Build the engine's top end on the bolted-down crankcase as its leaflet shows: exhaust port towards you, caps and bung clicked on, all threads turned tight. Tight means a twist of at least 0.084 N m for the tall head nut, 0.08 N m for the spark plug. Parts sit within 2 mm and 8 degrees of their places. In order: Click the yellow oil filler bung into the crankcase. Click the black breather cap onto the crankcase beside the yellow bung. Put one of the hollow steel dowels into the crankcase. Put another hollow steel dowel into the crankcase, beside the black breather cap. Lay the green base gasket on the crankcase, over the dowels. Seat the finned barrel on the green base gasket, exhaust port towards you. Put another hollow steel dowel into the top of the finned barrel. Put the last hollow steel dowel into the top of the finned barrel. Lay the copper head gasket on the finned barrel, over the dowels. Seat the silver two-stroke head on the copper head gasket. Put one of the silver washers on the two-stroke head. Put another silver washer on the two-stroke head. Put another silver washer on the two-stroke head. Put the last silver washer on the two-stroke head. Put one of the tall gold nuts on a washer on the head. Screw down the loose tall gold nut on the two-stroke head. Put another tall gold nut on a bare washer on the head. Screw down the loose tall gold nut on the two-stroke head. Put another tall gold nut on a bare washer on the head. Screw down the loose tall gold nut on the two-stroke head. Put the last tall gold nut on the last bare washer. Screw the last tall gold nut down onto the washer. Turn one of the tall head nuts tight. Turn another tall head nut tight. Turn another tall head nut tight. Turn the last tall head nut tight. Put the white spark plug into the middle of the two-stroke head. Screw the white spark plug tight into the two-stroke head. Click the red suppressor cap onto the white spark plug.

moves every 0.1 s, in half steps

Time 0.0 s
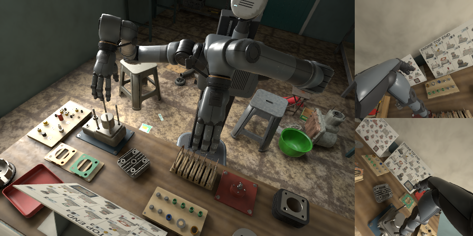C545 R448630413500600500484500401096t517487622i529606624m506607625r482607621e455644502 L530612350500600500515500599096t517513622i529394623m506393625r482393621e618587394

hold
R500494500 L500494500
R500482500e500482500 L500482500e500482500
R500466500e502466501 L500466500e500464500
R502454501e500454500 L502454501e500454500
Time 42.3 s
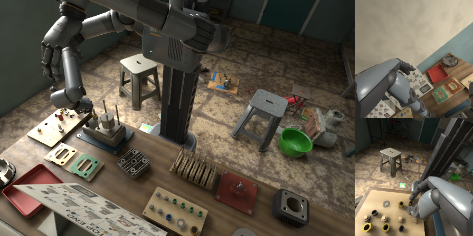C545 R393702450469594516570511571007t517530624i525562625m506544575r487540566e384622501 L425592390500600500542500591096t517513622i529394623m506393625r482393621e522566408

R498500499t500506500i500497500
Ri500496500
R496500499t500505500i500496500
Rt500504500i500496500
Rt500502500i500499500
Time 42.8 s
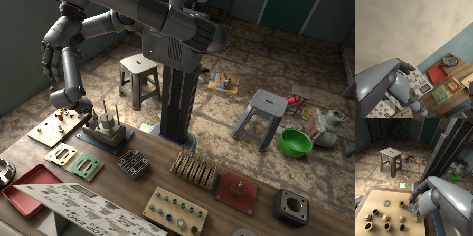C545 R392702450470594516570511571000t517536624i525559625m506544575r487540566e384622501 L425592390500600500542500591096t517513622i529394623m506393625r482393621e522566408

Rt501503499i500497499m500500499r500500499
Rm500500497r500500497
Rt501505499i500495499
Rm500500497r500500497
Rm500500497r500501498
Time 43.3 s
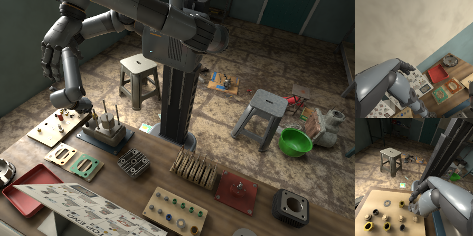C545 R392702450469594516570511571000t517537624i524558625m506544572r487540563e384622501 L425592390500600500542500591096t517513622i529394623m506393625r482393621e522566408

Rm500500497r500501498
hold
hold
R500486500
R502472501
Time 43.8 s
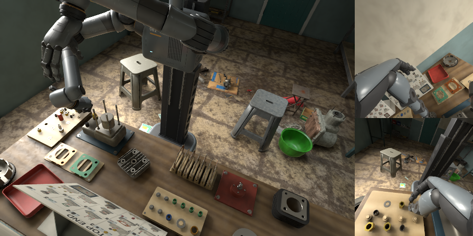C545 R392700450469594516570511571000t516537624i524558625m506544569r487541562e384622502 L425592390500600500542500591096t517513622i529394623m506393625r482393621e522566408

R502460501500498500500
R503448499500496500500
R509430495500492500500e491462501
R516414493500488500500e490440492
R523396492500484500500e492422488
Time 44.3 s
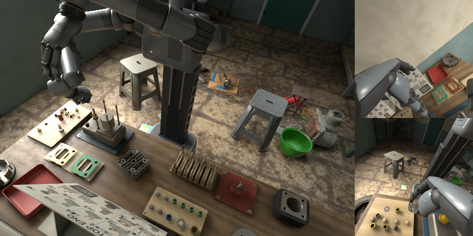C545 R394685448469594514566511575000t516537624i524558625m506544569r487541562e382612502 L425592390500600500542500591096t517513622i529394623m506393625r482393621e522566408

R526388489502482501500e496414483
R531392487502482501500e503416477 Le500498500
R539402483502480501500e509420473
R553424474503478499500e516430459
R571444463503476499500e524442441
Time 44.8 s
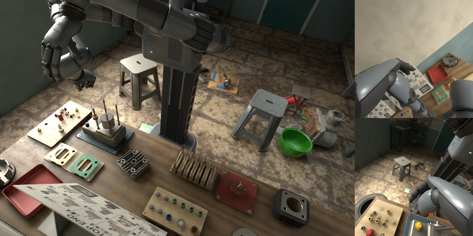C545 R406656442467594507548511587000t516537624i524558625m506544569r487541561e383590496 L425592390500600500542500591096t517513622i529394623m506393625r482393621e522566408

R587464455502474501500e533454423
R598480449500472500500e541468413
R602488448500470500500e554468407
R605490447500470500500e567464406
R602488448500472500500e573470413
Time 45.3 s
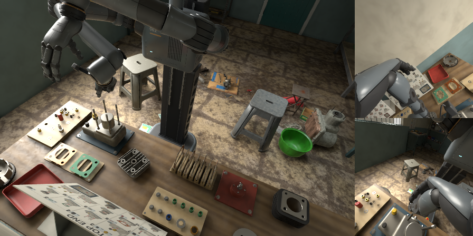C545 R433651427465594498523511597000t516537624i524558625m506544569r487541561e396580472 L425592390500600500542500591096t517513622i529394623m506393625r482393621e523566408

R596490454500474500500e570484427
R575494463500478500500e560486446
R551500475499484497500e549482464
R527510487499492497500e526490483
R508516497 L497500503
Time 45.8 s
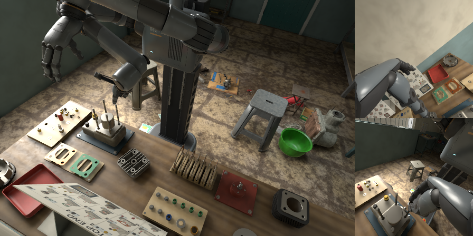C545 R449651420466594493508510599000t516537624i524558625m506544569r487541561e411576458 L426592390500600500542500591096t517513622i529394623m506393625r482393621e523566408

R500512500
hold
hold
L503500499
R503500499
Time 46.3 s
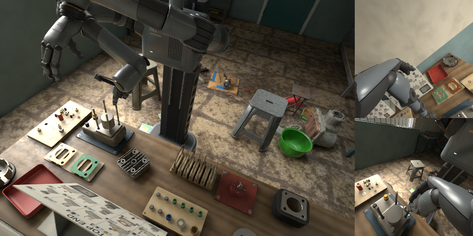C545 R449652420467594493508511599000t516537624i524558625m506544569r487541561e411576458 L425592390500600500542500591096t517513622i529394623m506393625r482393621e522566408

R504504495
R507508494
R506510496
R503512499
hold
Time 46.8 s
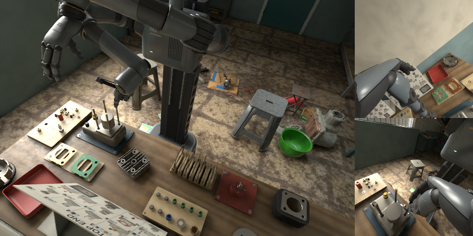C545 R450655419467594493508510599000t516537624i524558625m506544569r487541561e412578456 L425592390500600500542500591096t517513622i529394623m506393625r482393621e522566408

hold
R500500500
hold
R500502500
R500510500
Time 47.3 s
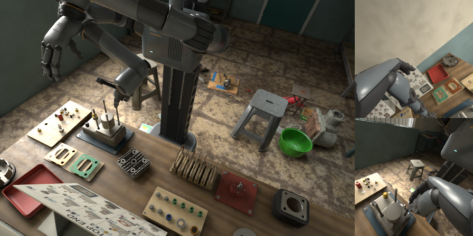C545 R450655419467594493508511599000t516537624i524558625m506544569r487541561e412578456 L425592390500600500542500591096t517513622i529394623m506393625r482393621e522566408

R500520500
R501534498
R501546498e506518490
R500550500
R503552499
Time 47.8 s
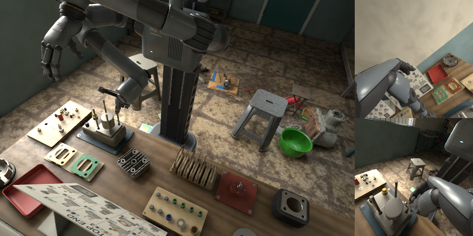C545 R450666419466594493508510599000t516537624i524558625m506544569r487541561e413583454 L425592390500600500542500591096t517513622i529394623m506393625r482393621e522566408

R502554501
R500552500
R501550498
R503550499e510522491
R503542499
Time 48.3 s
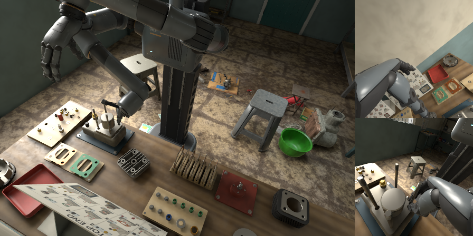C545 R450681419466594493508510599000t516537624i525559625m506544569r487541561e415591451 L425592390500600500542500591096t517513622i529394623m506393625r482393621e522566408

R503532499
R501524498
R500518500
hold
hold
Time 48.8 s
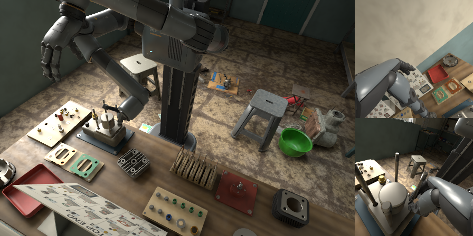C545 R450686419466594493508510599000t517538624i525559626m506544569r487541561e416595450 L425592390500600500542500591096t517513622i529394623m506393625r482393621e522566408

hold
R501500498t501501500i500497499
Rt500501500i500499500
Rt500499500i500501500
Rt500498500i500501500
Rt500497500i500502500
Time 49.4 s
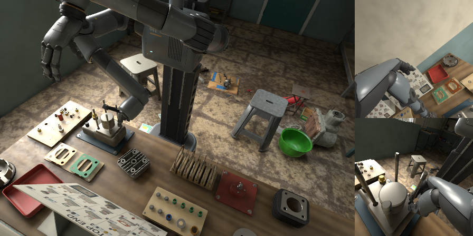C545 R450686418466594493508511599000t517537624i525561626m506544569r487541561e416595450 L425592390500600500542500591096t517513622i529394623m506393625r482393621e522566408

Rt500496500i500502500
Rt500494500i500504499m500500502r500499502
R499500502i500503499m500500504r500499503 L499498502
Ri500500499m500500504r500499504
Rm500500503r500500503
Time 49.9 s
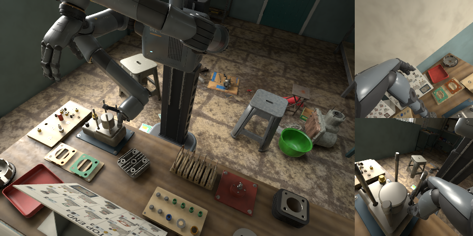C545 R450686418466594493508511599007t517530624i525564625m506544572r487540564e416595450 L425592390500600500542500591096t517513622i529394623m506393625r482393621e522566408

Rm500500502r500500502
hold
Rr500500501
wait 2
L513502499
L530504495
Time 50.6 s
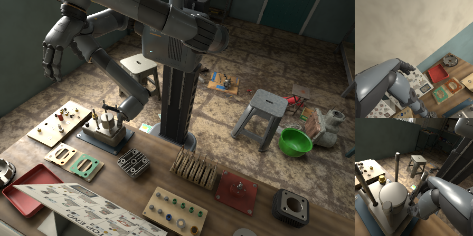C545 R450686418466594493508511599007t517530624i525563625m506544574r487540567e416595450 L426592390500600500542500591096t517513622i529394623m506393625r482393621e523566408

R503500499 L559506487
L585510482
L605512479
L614514479
L616514479
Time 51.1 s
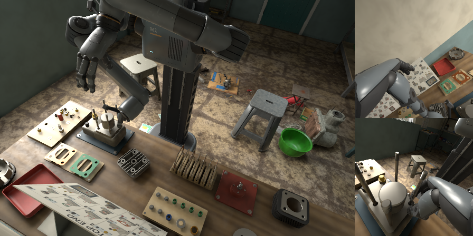C545 R450686418466594493508511599007t517530624i525563625m506544574r487540567e416595450 L452595385499600499542501591096t517513622i529394623m506393625r482393621e547569401

L614514479
L615514477
R499498502 L614514479
L616514479
L614514479
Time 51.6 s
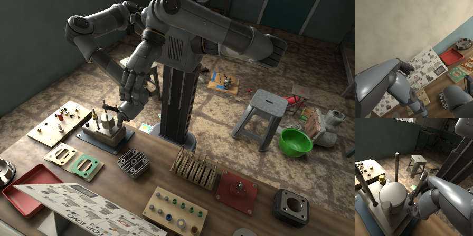C545 R450685418466594493508511599007t517530624i525563625m506544574r487540567e416595450 L484599379499600499542501591096t517513622i529394623m506393625r482393621e578574404

R502500501 L605514479
L593512483
R498500499 L563506488
L537504493
L514502497
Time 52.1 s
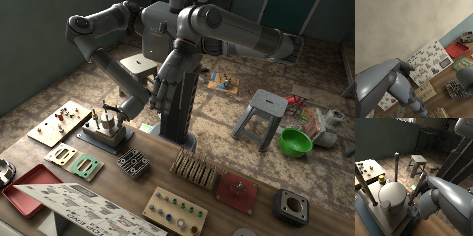C545 R450685418466594493508511599007t517530624i525563625m506544574r487540567e416595450 L503602375499600500541500591096t517513622i529394623m506393625r482393621e597576415

L503500499
hold
hold
R502486501
R502468501
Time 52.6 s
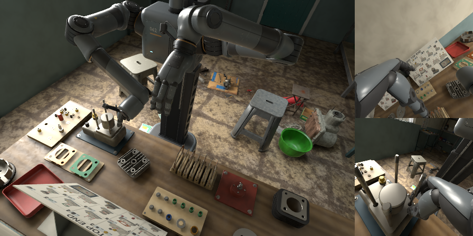C545 R450683418466594493508511599007t517530624i525563625m506544574r487540567e416594450 L503602375500600500542500591096t517513622i529394623m506393625r482393621e598576416

R499450502 L500500500
R497438501e492464510
R498434499e494460510
R500434500e496460511
R499434502
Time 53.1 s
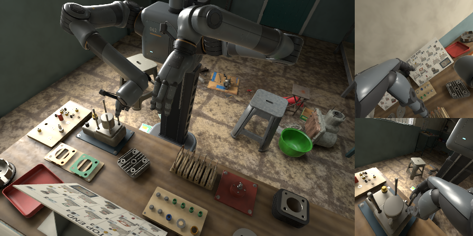C545 R450666418467594492508511599007t517530624i525563625m506544574r487540567e413584453 L503602375500600500542500591096t517513622i529394623m506393625r482393621e598576416

R499434502
R497436501
R491442501500504500500
R470460505500516500500e480478522
R446478511502530501500e468482532
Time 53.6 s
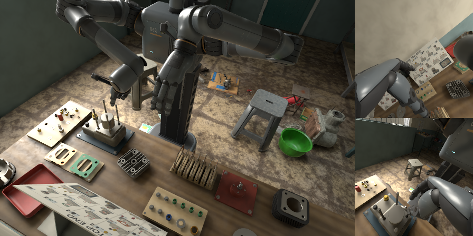C545 R447652419467594494513511599007t517530624i525563625m506544574r487540567e410577458 L503602375500600500542500591096t517513622i529394623m506393625r482393621e598576416

R418494517502544501500e451492547
R394502522500556500500e439502562
R380506525501562498500e437504572
R378506525501564498500e443508572 L497498501
R380508525500564500500e451512569
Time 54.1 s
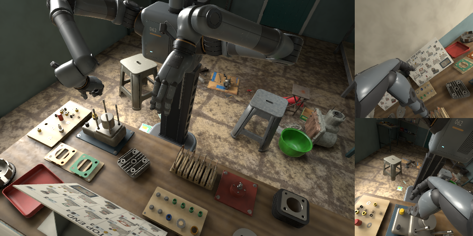C545 R415653427470594514566510575007t517530624i525563625m506544574r487540567e395577475 L502602375500600500542500591096t517513622i529394623m506393625r482393621e598576416

R385514525500562500500e462510562
R399530522502554501500e474516543 L502500501
R413548517502546501500e480524529
R435574513500536500500e485536511
R451596509500528500500e491544501
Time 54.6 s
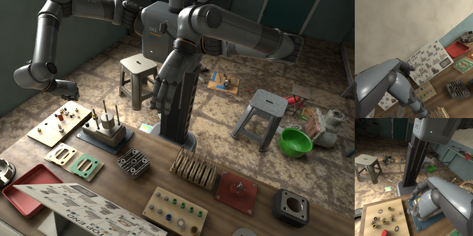C545 R392666433480594527592509539007t517530624i525563625m506544574r487540567e387583486 L503602375500600500542500591096t517513622i529394623m506393625r482393621e598576416

R461608506499522502500e496550488
R468610505497516501500e499554480
R479594504498510499500e503548482
R488574504498508499500
R496552500
